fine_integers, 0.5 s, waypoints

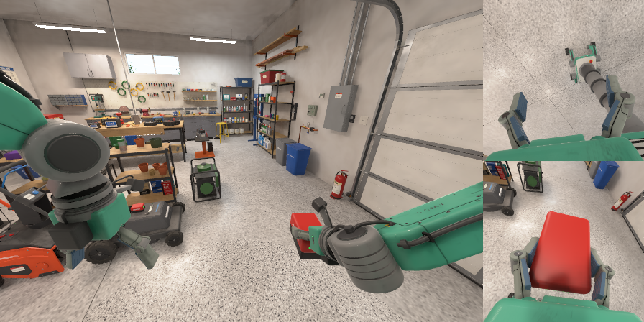R 498 -202 263, 81 0 -59, 0 -100 0, 77. L 338 226 352, 0 0 -100, 0 -100 0, 116. Base. Head 0 22. Camera 139 -3 633, 93 0 -38, 0 -100 0
49793,-20189,26277,28006,-38,14226,7734,33788,22557,35174,-31396,-1,60,11600,0,0,0,-3,3840

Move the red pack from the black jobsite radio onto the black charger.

49602,-19955,26526,27970,-29,14280,6791,33631,22803,35176,-31410,-1,36,11599,1846,-442,31,-6,3829
